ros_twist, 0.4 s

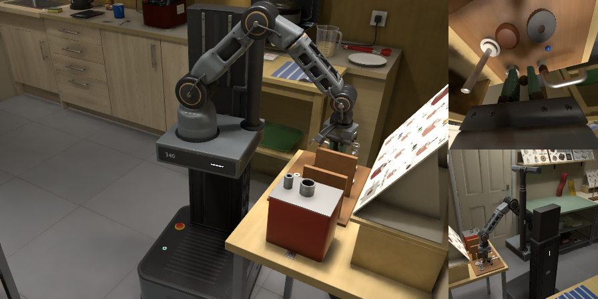R 25 483 93, -10 5 -99, -33 -94 -2, 17. Base. Camera 1191 515 748, -81 -29 -51, -35 94 1

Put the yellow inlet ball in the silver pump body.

twist: {linear: {x: 0.137, y: -0.019, z: 0.167}, angular: {x: -0.02, y: -0.04, z: 0.06}}
gripper: {position: 0.010}
cmd_vel: {linear: {x: 0.000, y: 0.000}, angular: {z: 0.000}}
